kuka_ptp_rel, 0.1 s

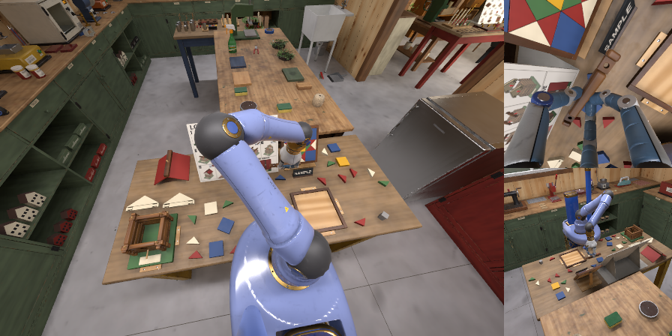R joints -48 49 -78 128 73 54 109, 449 -80 130, 19 -1 -98, -98 4 -19, 9, tips 0 -18 145, 5 8 141, -5 8 142. Torso joints 596. Base. Head -8 55. Camera 11 141 769, 57 -8 -82, -14 -99 0

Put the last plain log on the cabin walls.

PTP_REL {A1 -0.19, A2 -0.04, A3 -0.09, A4 0.10, A5 -0.01, A6 -0.05, A7 0.05}
GRIP(17.9)
SET_base({forward -7.0, left 20.1, turn_left 0.01})
